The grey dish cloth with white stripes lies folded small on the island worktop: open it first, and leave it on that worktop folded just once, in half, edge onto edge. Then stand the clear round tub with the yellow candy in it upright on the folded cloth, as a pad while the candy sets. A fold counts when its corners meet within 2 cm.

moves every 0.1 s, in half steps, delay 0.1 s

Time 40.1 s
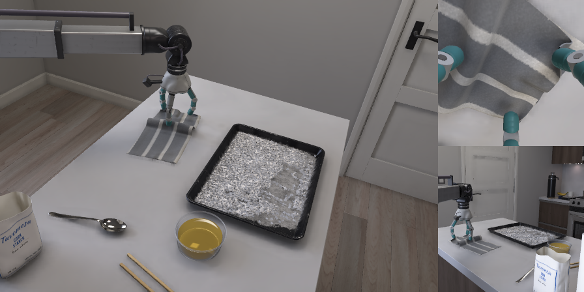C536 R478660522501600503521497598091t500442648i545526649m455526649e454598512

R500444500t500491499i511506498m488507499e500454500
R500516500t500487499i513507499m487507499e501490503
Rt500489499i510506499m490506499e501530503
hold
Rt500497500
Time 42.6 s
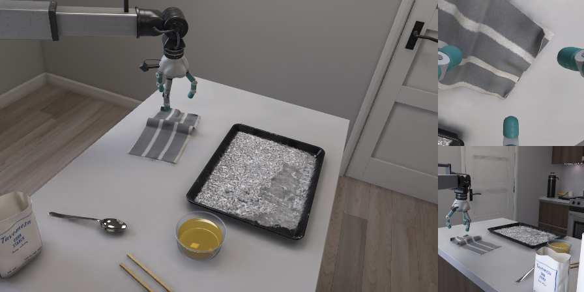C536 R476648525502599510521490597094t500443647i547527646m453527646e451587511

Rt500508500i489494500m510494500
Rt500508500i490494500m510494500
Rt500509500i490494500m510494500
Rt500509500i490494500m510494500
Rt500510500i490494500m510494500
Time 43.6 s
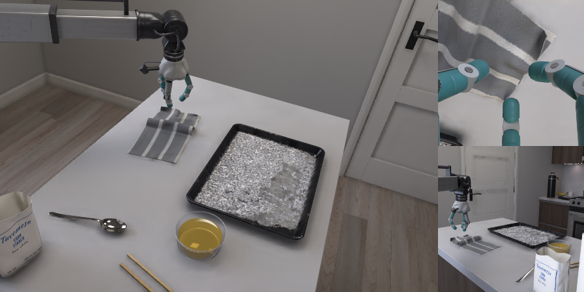C536 R476651525502599510521490597040t500470647i523514647m477514646e451590511

R500560500t500501500i500500501m500500501e501546503
R500558500t500505499i495497498m505497498e501546503
R500550500t500514495i483490492m517491492e500546500
R500534500t500501500i501500500m499501500e499536497
Rt500498502
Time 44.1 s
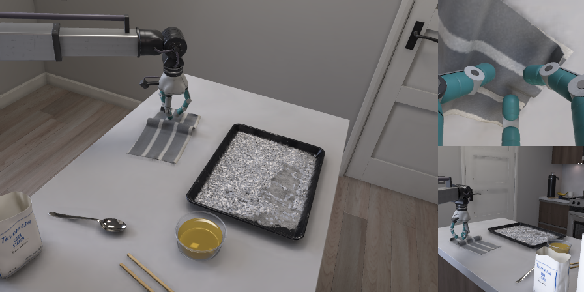C536 R476664525502600509521490597024t500477645i516509644m484509644e451603511

hold
hold
Rt500496502
hold
R500500504t500491501i503502500m497501500
R503502514497500501500t500486501i506504500m494503500
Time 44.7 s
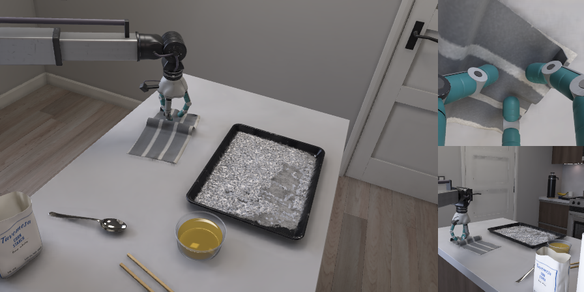C536 R476666525502599510521490597032t500478646i521512646m478513646e451604511

R505502524t500482501i509505500m492505500
R507502529497500501500t500479501i510506500m490506500
R507502529497500501500t500478500i511506500m490506500
R507502531497500501500t500478499i511506500m489506500
R507502529t500478499i511506500m489506500
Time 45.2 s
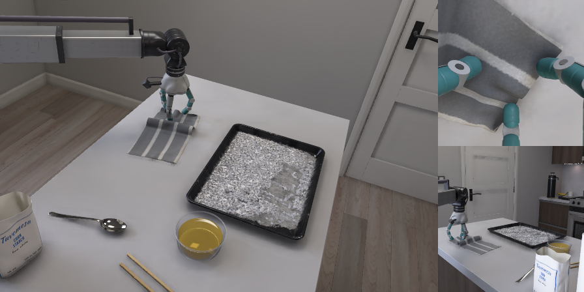C536 R477666530501600506521493598061t500458646i532518646m468519646e453604518

R506502526500500500500t500480499i511506500m489506500
R506500526t500482499i510506500m489506500
R506500528500500500500t500485498i510506500m490506500
R506500528t500487499i510506500m490506500
R506500526t500490499i511506500m490506500
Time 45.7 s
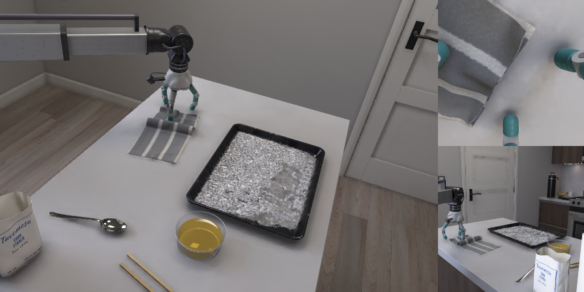C536 R479666538501600504521496598104t500429644i547527647m453527647e455604526

R505500524500500500500t500502502i510506500m491506500
R504500517t500509503
R502500510t500510503
Rt500508502
Rt500506502m499500500
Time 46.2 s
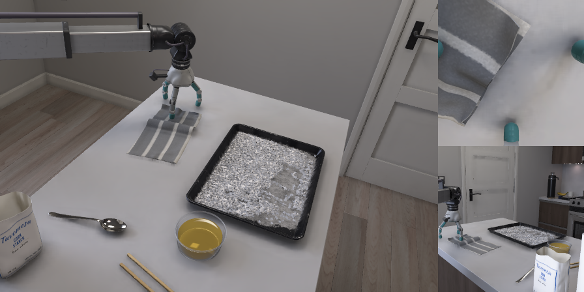C536 R480666543501600504521496598124t500427645i560534647m441534647e457604531

Rt500506502
Rt500506502
R501496503
R501484503t500506501e497484497
R499466502t500505501e497468497
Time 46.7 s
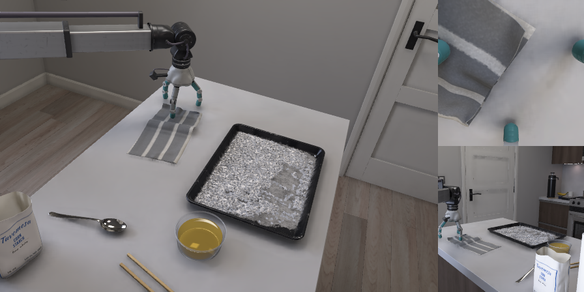C536 R480665543501600503521497598121t500432647i560535647m440534647e457604531

R498450499t500500499e497456497
R499442497t500497499e499452497
R501442498t500496499e499454497
R500444500e500454500
R500454500e499454502
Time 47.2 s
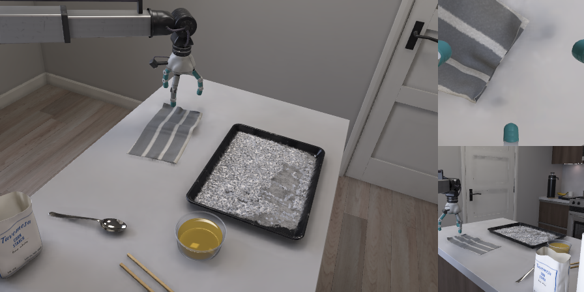C536 R480654543501600504521495598121t500432647i560535647m440534647e457593530

R500472500e499472502
hold
hold
hold
hold
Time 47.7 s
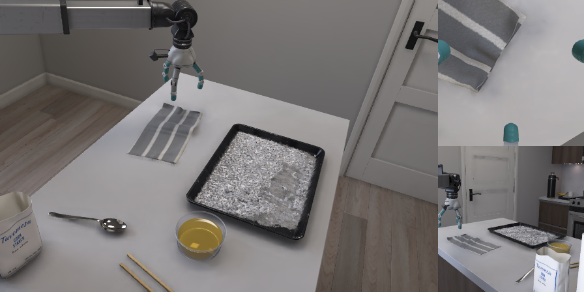C536 R480649543501600504521496598122t500431647i560535647m440534647e457587531

R505500478500502500500t500499500m499500500
R508500454t500495500i504502500m496502500
R512500423498502499500t500495500
R516500403498502499500
R518500393500504500500m498501500
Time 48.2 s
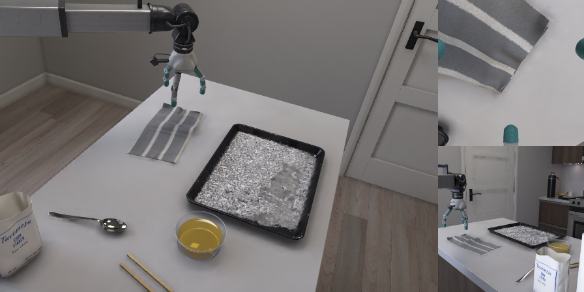C536 R482649532501600503522496597130t500427647i563536647m437536647e458587523

R518500393500504500500
R518500395497504501500
R518500395
R518500393500504500500
R518500393500504500500
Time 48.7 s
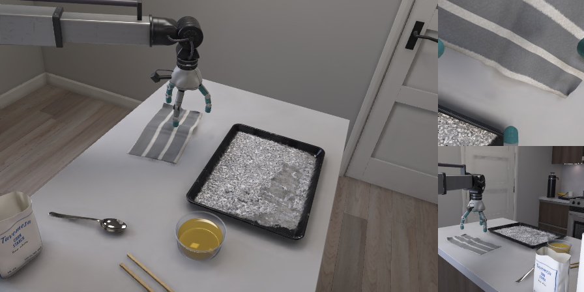C536 R487649504501600503525497597132t500426647i564537647m436537647e462587499

R518500395
R518500395497502501500
R518500393497504501500
R518500393498504499500
R518500393498504499500
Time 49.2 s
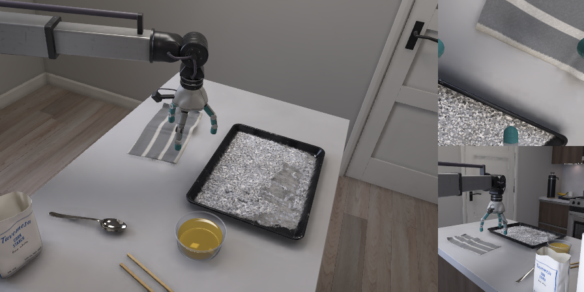C536 R492649475500600502529498596132t500426647i564537647m436537647e467587474

R518500395
R518500395498504499500
R518500395
R518500393497504501500
R518500393
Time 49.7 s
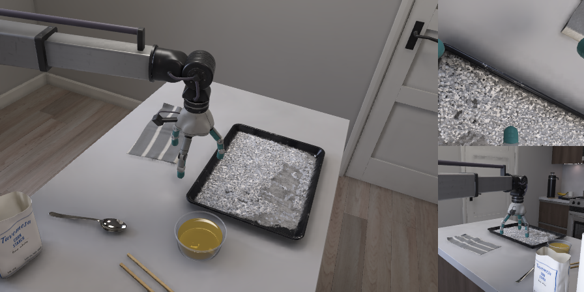C536 R496649447501600502531498595132t500426647i564537647m436537647e471587450

R518500393
R518500395498504499500
R518500395
R518500395498504499500
R518500393
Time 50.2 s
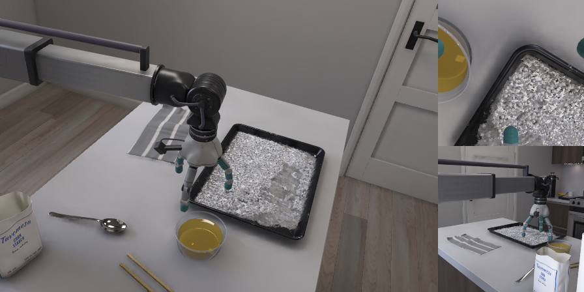C536 R501649419500600500534500594132t500426647i564537647m436537647e476587425

R519500397500504500500
R515500416
R510500439
R504500469
hold
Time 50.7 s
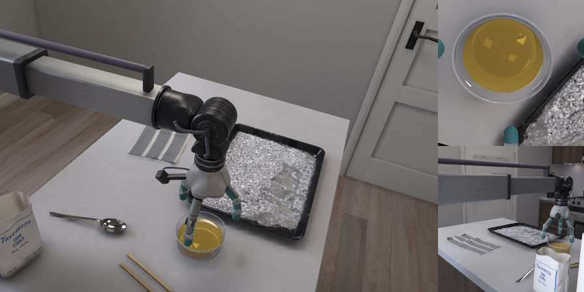C536 R505649397500600501536499593132t500426647i564537647m435537647e481587404

R500500500
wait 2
R499510502e500510504
R499526502e500528504
R500544500e501540503
R501552498e502546501
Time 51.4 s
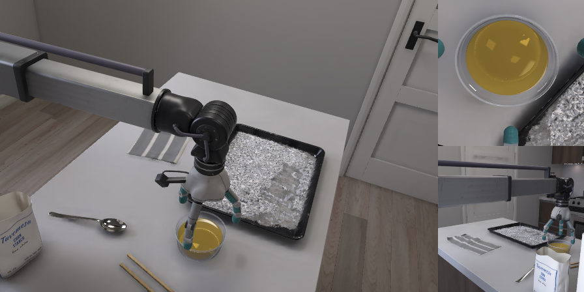C536 R505651397500600500536500593132t500426647i564537647m435537647e481590403

R500554500e502546501
R500546500e501546503
R500532500e501532503
hold
hold
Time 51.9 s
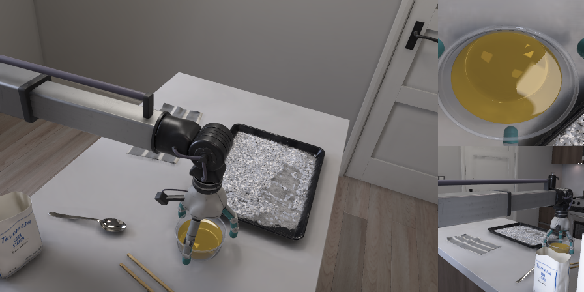C536 R505663397500600500536500593132t500426647i564537647m436537647e481601403

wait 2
Rt500503500i499500500m501500500
Rt500506500i496498500m504498500
hold
Ri496498500m504498500
Rt500502500i496498500m504498500
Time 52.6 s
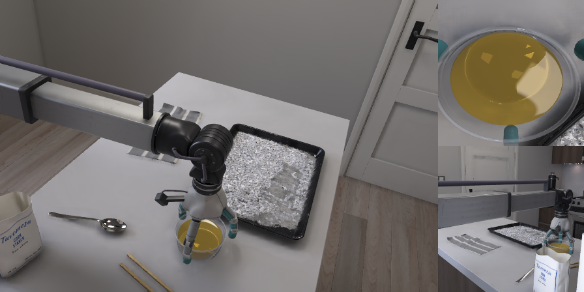C536 R505663397500600500536500593123t500431647i560535647m439535647e481601403

Ri496498500m504498500
Rt500502500i496498500m504498500
Rt500502500i496498500m504498500
Rt500503500i496498500m504497500
Rt500498500i496497500m504497500
Ri496497500m504497500
Ri496497500m504498500
Ri496498500m504498500
Ri499500500m501500500
Rt500507500i495498500m505498500
Rt500511500i491495500m509495500
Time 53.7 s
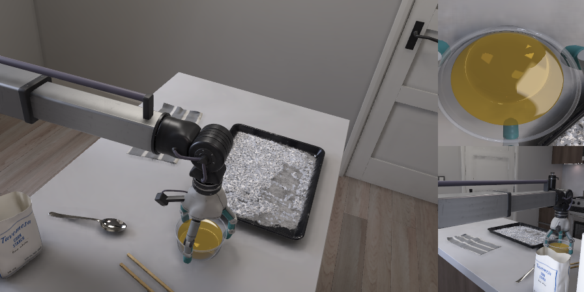C536 R505663397500600500536500593108t500432647i551529647m448530647e481601403

Rt500513501i487492500m513492500
Ri487492500m514492500
Rt500508501i487492500
Ri487492500
Ri487493500
hold
R500490500e501490503
R500474500e501474503
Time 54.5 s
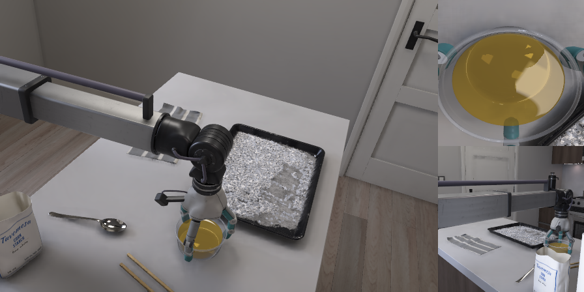C536 R505663397500600501536499593103t500437646i549529647m450529647e481601403

R500458500m513494500e501460503
R497450501e501454503
R500452500e501454503
R500464500e501466503
R500482500i487494500m513493500
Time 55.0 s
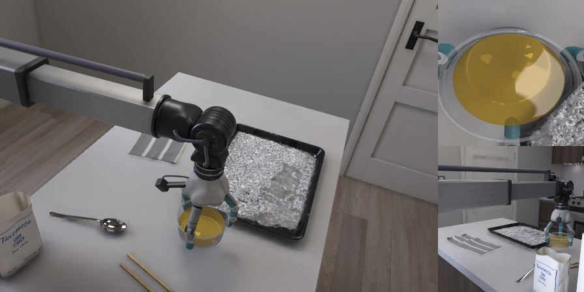C536 R505652397500600500536500593102t500438647i549529647m450530647e481592403

hold
hold
R493500521
R486500544
R478500573
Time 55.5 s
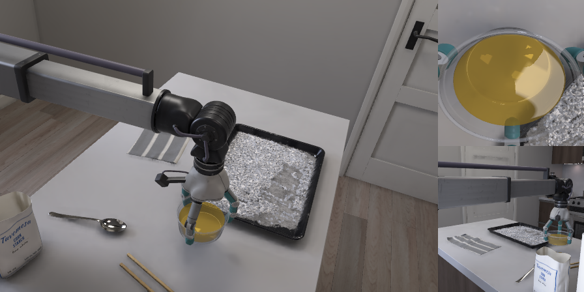C536 R504651400500600500536500593102t500438647i549530647m450530647e481589404

R473500591
R473500601i486494499m513493500
R473498601
R471498601
R471498603
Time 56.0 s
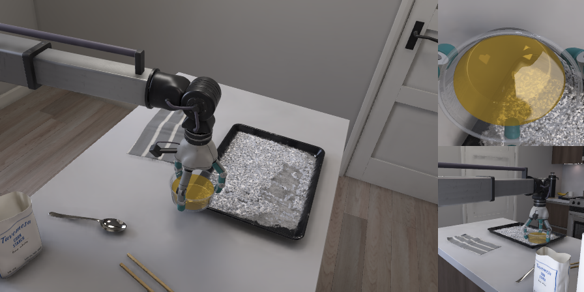C536 R498651424500600500536500593102t500438647i549530647m450530647e474590425

R471498603i487494500m513494500
R473500601
R473500601
R471500601m514494500
R471500601
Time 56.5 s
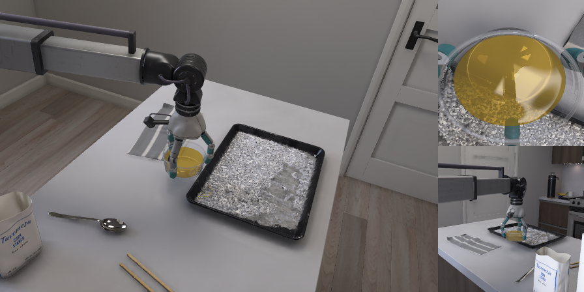C536 R490651451500600500536500593103t500438647i549531647m450531647e466589449

R471500601
R473500601
R471500601
R471500601
R471500601
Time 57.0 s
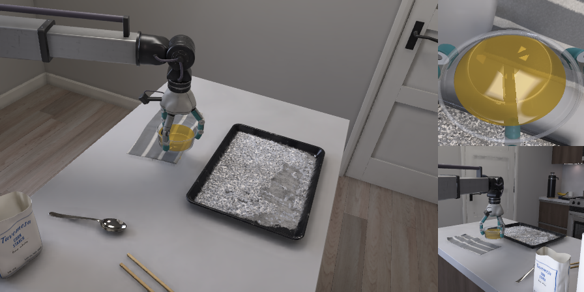C536 R483651478500600500536500593102t500439647i549531647m450531647e459589473

R473500601
R473500597i486494499m514495499
R478500580
R483500558
R491500531
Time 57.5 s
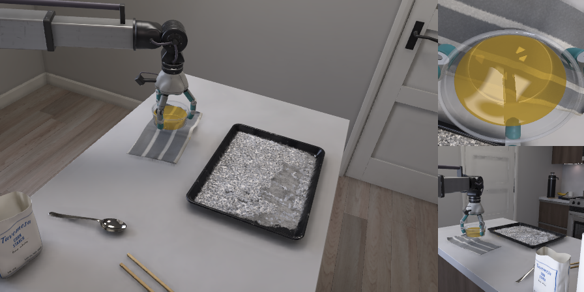C536 R476651502501600500536500593102t500439647i549531647m450532647e452589495

hold
Rt500505501i486495500
R501500498499500502500
hold
R500500500
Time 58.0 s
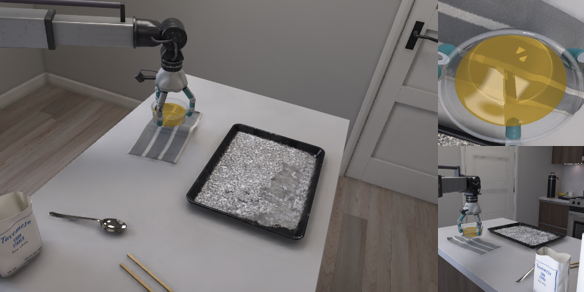C536 R476651504500600500536500593103t500439647i549531647m451532647e452589498

hold
hold
R500504500e498508499
R498518499e498520499
R498536499e498534499
R500546500e498544499
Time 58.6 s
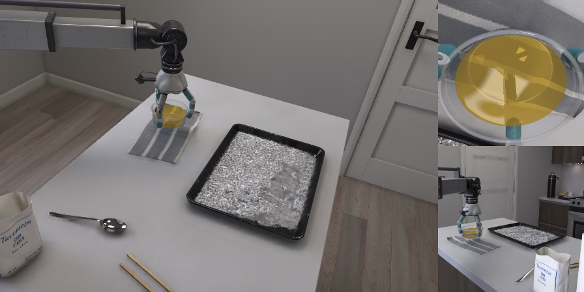C536 R475653504500600500536500593103t500439647i549531647m451532646e452591498

R500548500e500546500
R500538500e500540500
R500522500e498524499
hold
Ri485494499m514494500
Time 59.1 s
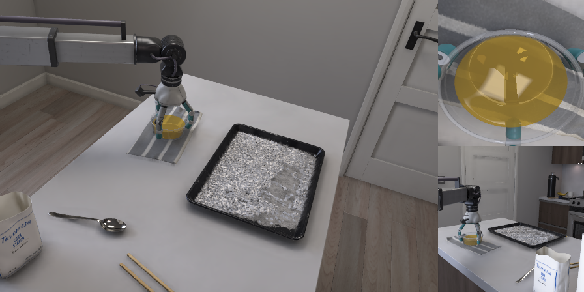C536 R475663504500600500536500593103t500439647i549532647m451532646e452601498

R500498500
hold
Ri487495499m513494500
R500502500t500503500i493497500m507497500
Rt500501500i499500500m501500500
Rt500499500i501500500m499500500
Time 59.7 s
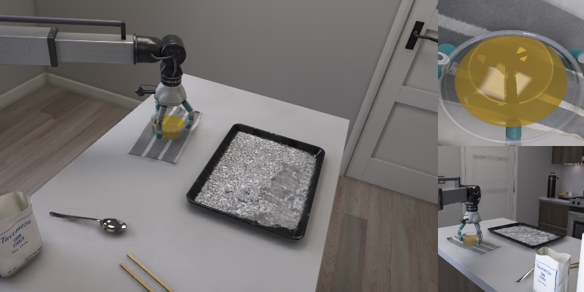C536 R476663504500600500536500593103t500439647i549532647m451532646e452601498

Rt500499500
Rt500498500i501500500m499500500
hold
Rt500495500i503502500m497502500
Rt500492500i508503500m491504500
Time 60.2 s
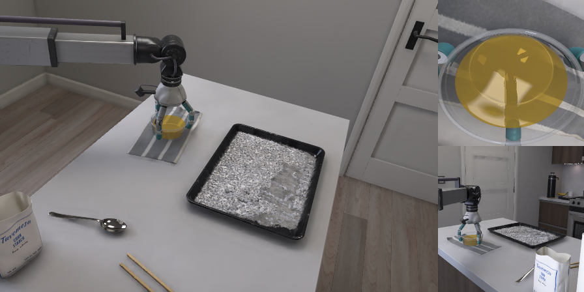C536 R476663504500600500536500593108t500436647i551533647m448533646e452601498

Rt500490500i511504500m489504500
Rt500490500i512504500m489504500
Rt500495500m493502500
hold
hold
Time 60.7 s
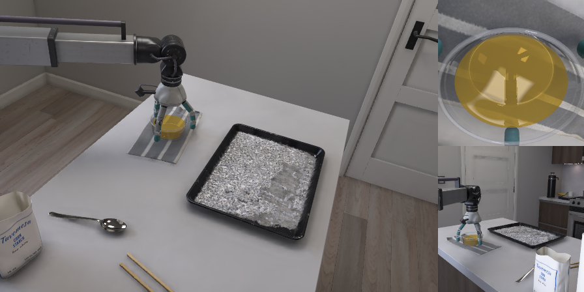C536 R476663504500600500536500593134t500424647i564538647m436538646e452601498

hold
hold
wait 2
R500492500e498492499
R500480500e498480499
R500464500e498466499
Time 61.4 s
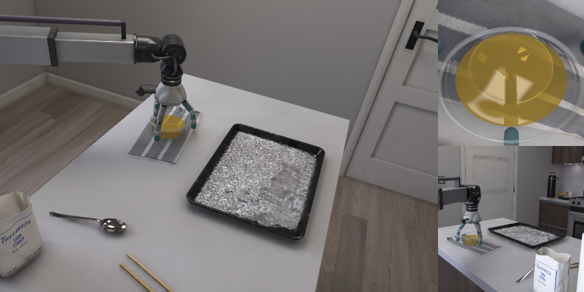C536 R476662504500600500536500593136t500424647i566538647m435538646e452601498

R500450500e498458499
R500438500e498454499
R500440500e498454499
R500440500e498454499
R500442500e498454499
